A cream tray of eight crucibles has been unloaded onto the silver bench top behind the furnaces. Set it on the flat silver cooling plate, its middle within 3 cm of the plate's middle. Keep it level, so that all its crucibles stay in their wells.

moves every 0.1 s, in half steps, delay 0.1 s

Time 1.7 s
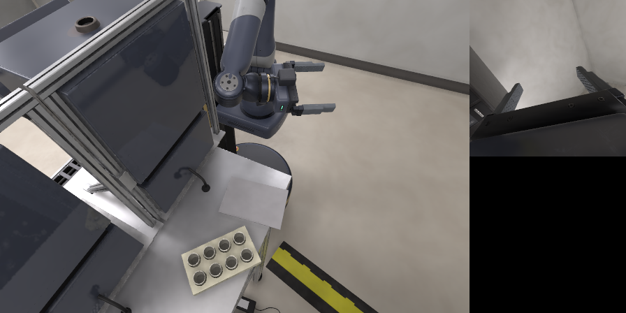C556 R550599361600507504497483599110e512555429

hold
R498504495497502503500
R493508485490508509500
R485516471480514520500
R476524460469520532500
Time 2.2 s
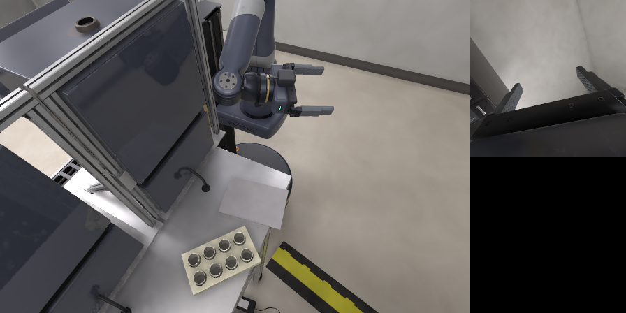C556 R548601358599514498503491599110e513554430

R471528451464524540500
R470530449465524543500
R469530451467522545500
R469530451467520550500
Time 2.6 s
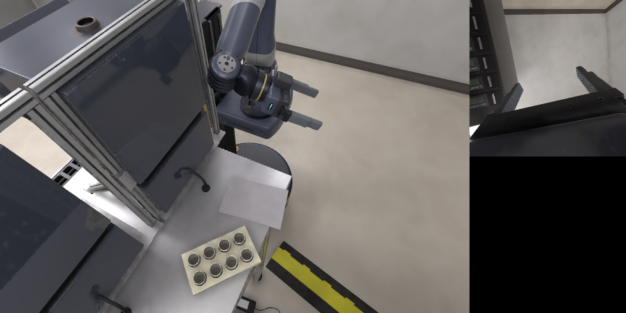C556 R541608347588540475519520596110e515554436

R467528450471518551500
R465528449475516553500
R463530448478514556500
R463530448481514557500
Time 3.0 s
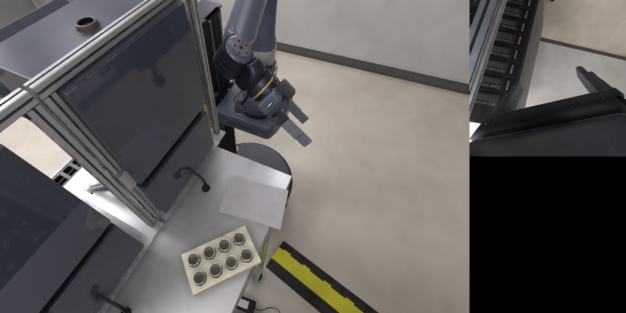C556 R534614336563563455516545588110e516554441

R460532445485512560500
R456532444489508560500
R454534439493506561500
R450536433495504562500
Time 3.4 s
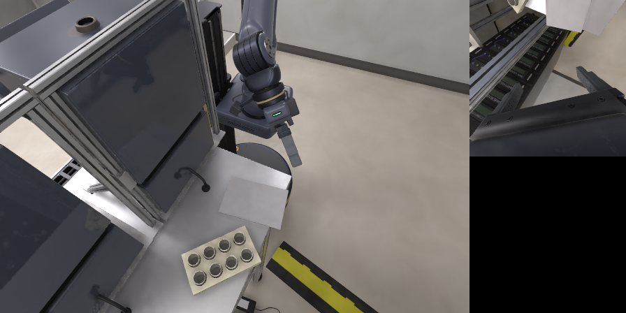C556 R524621324527580446498556583110e515554436

R450536433495502560500
R448538432497502561500
R447542430504502559500
R446544432513502558500
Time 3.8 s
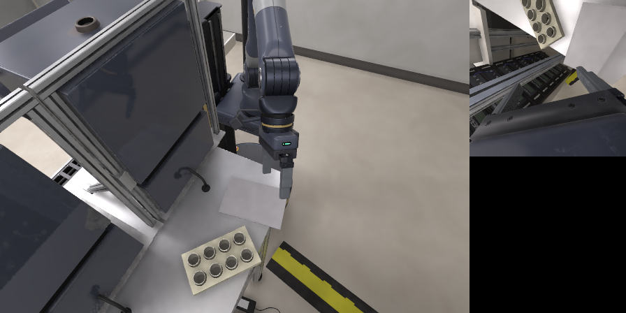C556 R513629309490583445475551582110e516556421

R442550430522502557500
R442552432530502551500
R441556434536502543500
R448556445533500531500
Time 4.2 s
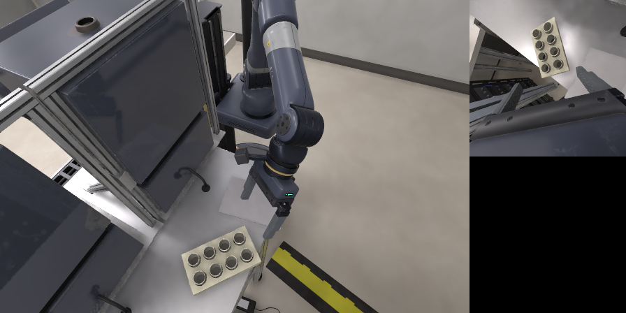C556 R500640293458583464461520590110e519566395

R455550458528500523500
R464542470521502514500
R475530480511502506500
R484518490503500503500
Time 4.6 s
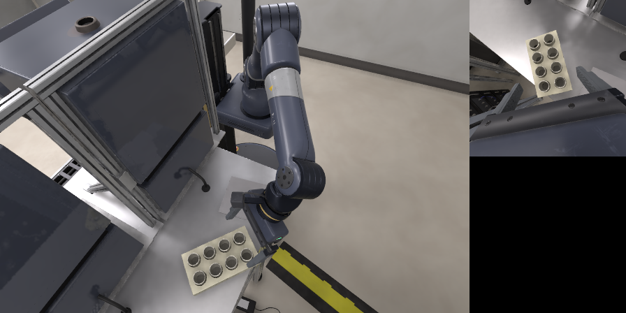C556 R492650286449583478460500592110e519576379

R492508497
R498504499
hold
hold
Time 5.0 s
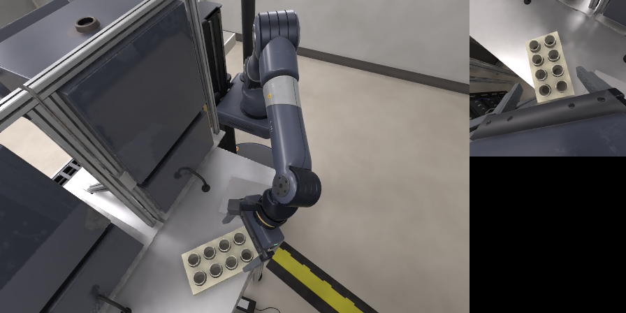C556 R491651285448582478460500592110e518577378

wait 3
R501496503
hold
hold
R499500502
R494508500
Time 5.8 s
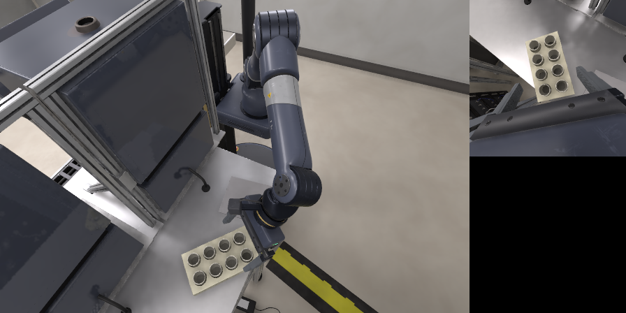C556 R492651285448582477460500592110e518577378

R486520497
R476538491
R468554488500502500500
R466558488
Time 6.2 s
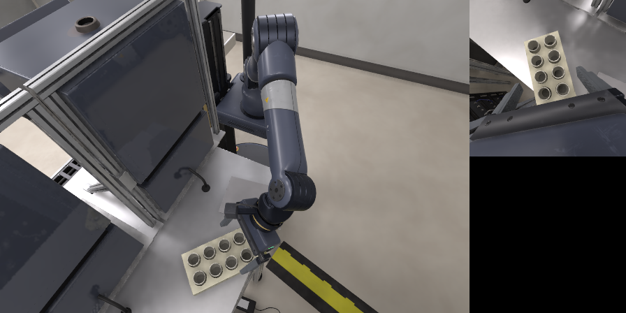C556 R488657284448582478460500592110e516581375

R470552489
R474542490
R479532493
R485522495
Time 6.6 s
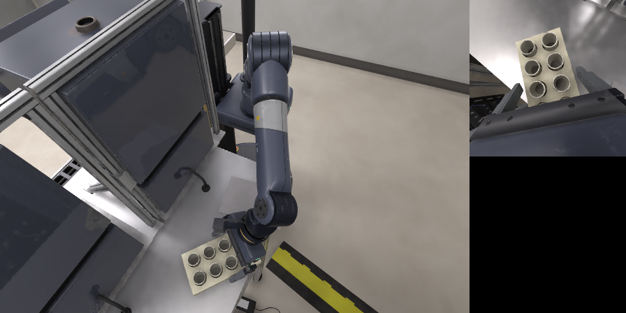C556 R481668281448582478461500592110e514585370

R490516498
R496508501
hold
R499498502
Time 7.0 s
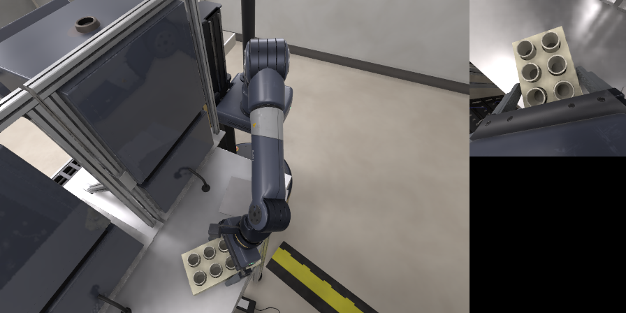C556 R479671280448582478461500592110e513587369

R499498502500500500460
R499498502500500500460
R501498503500500500460
R502498501500500500490
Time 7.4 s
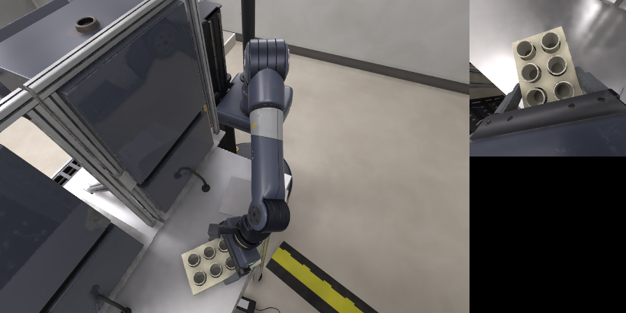C556 R479671280448582478461500592102e513587369

R502498501500500500490
R502498501500500500490
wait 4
R501488503
R501476503
R504450506
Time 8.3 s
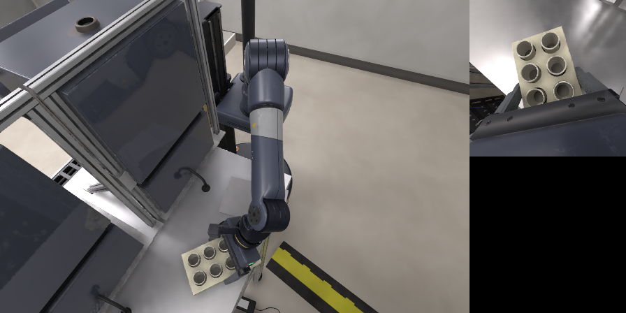C556 R479671280448583479461499592102e513586369

R505430510
R510430514
R508450513
R505474508
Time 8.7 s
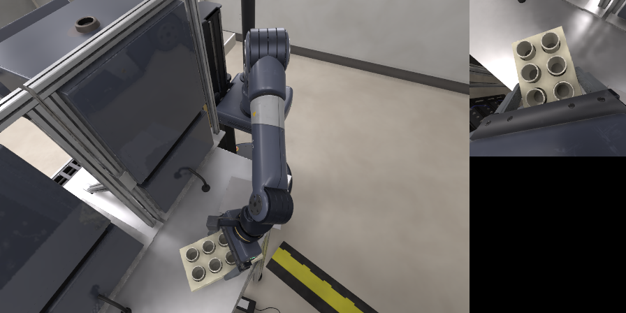C556 R481660282448583478461500592102e514581374

hold
R501492503
hold
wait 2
R505490510
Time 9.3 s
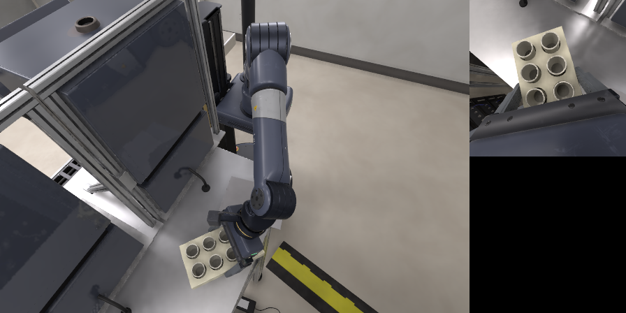C556 R481658283448583479461500592102e514581374

R510490519
R518488532
R524486545
R533484561
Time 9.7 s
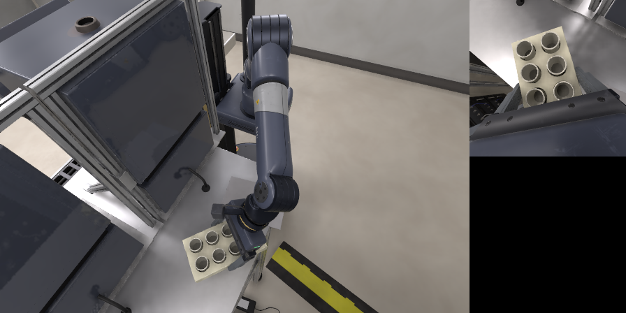C556 R484658289448583478461500592102e515576379

R541486574
R548490585
R548494590
R547502587
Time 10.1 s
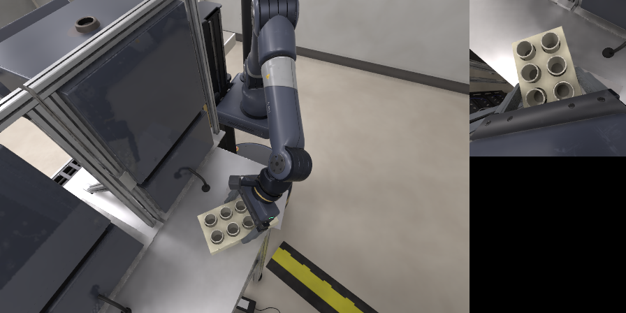C556 R494657306448583478461500592102e519567392

R545510582
R536522566
R527534550
R515538529
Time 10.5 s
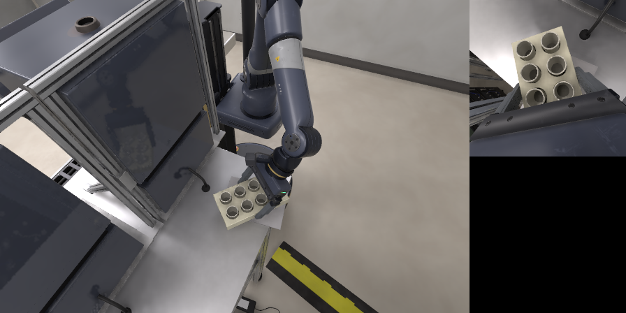C556 R501663320448583478461500592102e522563399

R508532513
R502524505
R501514503
R501510503
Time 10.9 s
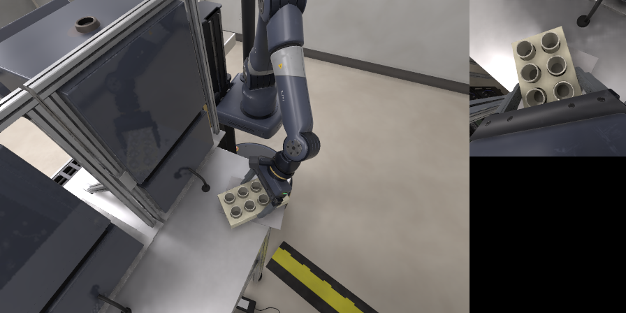C556 R502670321448583479461500592102e523565396

R501506504
R501500503
hold
hold
R499502502500500500514
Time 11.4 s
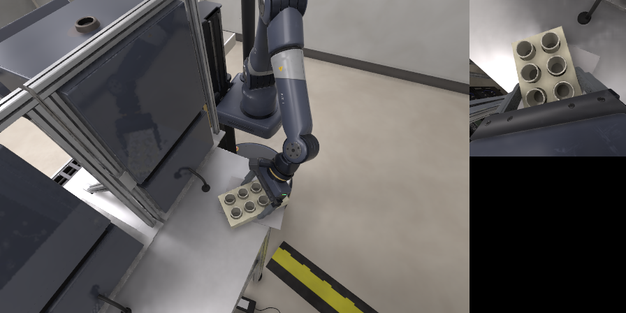C556 R502671321448583479461500592102e523566395

R499500502
hold
R501496503
R503488503
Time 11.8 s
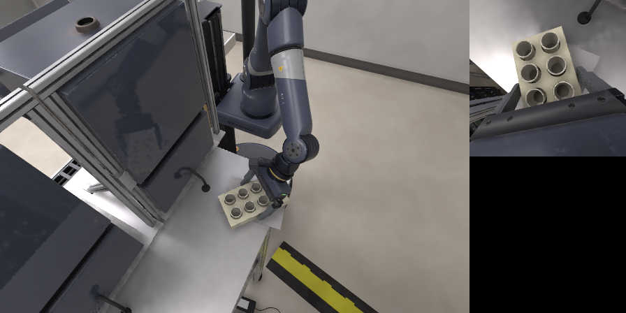C556 R502671321448583479461500592110e523565395

R509476505
R516452508
R522430510
R526416511
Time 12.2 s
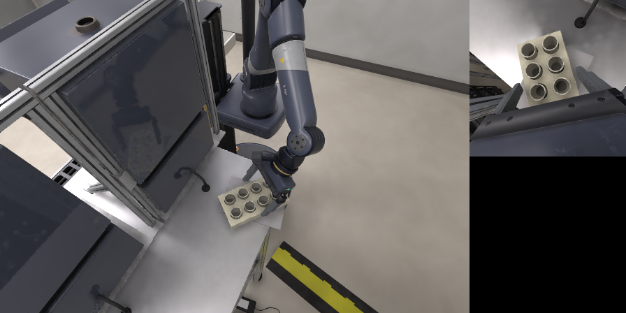C556 R506661323448583478461500592110e523562402

R526414511
R520432509
R512456507
R508482503
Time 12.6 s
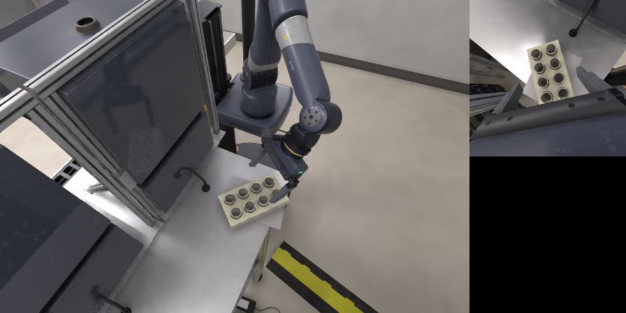C556 R510647325448583478461500592110e523559410

R502494501
hold
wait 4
R500502500
hold
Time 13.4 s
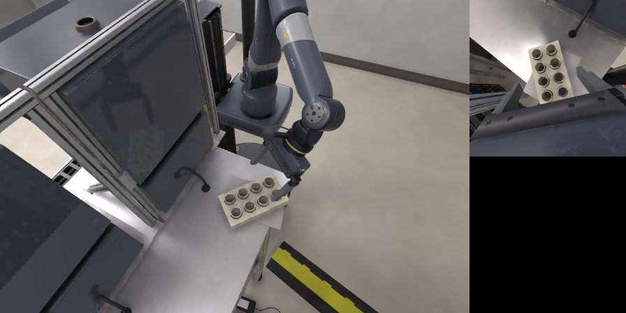C556 R510646325448583479461500592110e523559410

hold
hold
hold
hold
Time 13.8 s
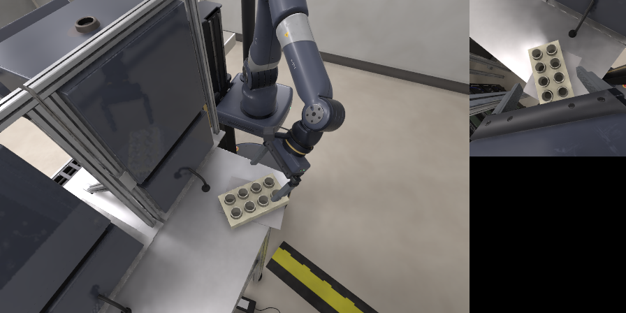C556 R510646325448583479461500592110e523559410

hold
hold
hold
hold
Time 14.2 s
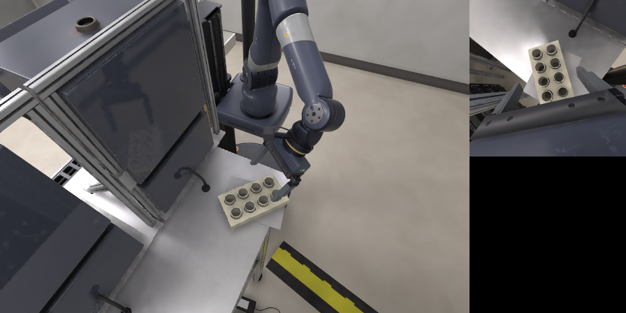C556 R510646325448583479461500592110e523559410

hold
hold
hold
hold
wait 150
done
